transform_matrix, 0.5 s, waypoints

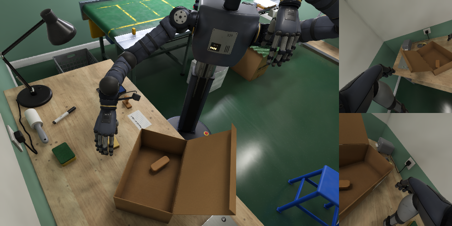R 657 -405 170, 10 5 -99, 99 8 10, 90, tips 15 -6 124, 20 99 126, 4 99 126, -12 99 122, -27 96 106. L 437 85 540, 0 0 -100, -100 0 0, 96, tips 15 12 123, 21 -106 124, 4 -106 125, -13 -107 122, -28 -104 102. Camera 1073 -217 870, -66 2 -75, -12 99 13
right matrix: -0.082 0.991 0.101 0.657 0.996 0.077 0.054 -0.405 0.046 0.105 -0.993 0.170; gripper: 0.090; thumb: 0.015 -0.006 0.124; index: 0.020 0.099 0.126; middle: 0.004 0.099 0.126; ring: -0.012 0.099 0.122; little: -0.027 0.096 0.106
left matrix: 0.000 -1.000 0.000 0.437 -1.000 0.000 0.000 0.085 0.000 0.000 -1.000 0.540; gripper: 0.096; thumb: 0.015 0.012 0.123; index: 0.021 -0.106 0.124; middle: 0.004 -0.106 0.125; ring: -0.013 -0.107 0.122; little: -0.028 -0.104 0.102

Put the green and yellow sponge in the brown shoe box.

right matrix: 0.471 0.863 0.184 0.669 0.876 -0.483 0.022 -0.559 0.108 0.151 -0.983 0.148; middle: 0.004 0.099 0.125; ring: -0.012 0.100 0.122; little: -0.028 0.099 0.105
left matrix: 0.000 -1.000 0.000 0.437 -1.000 0.000 0.000 0.086 0.000 0.000 -1.000 0.540
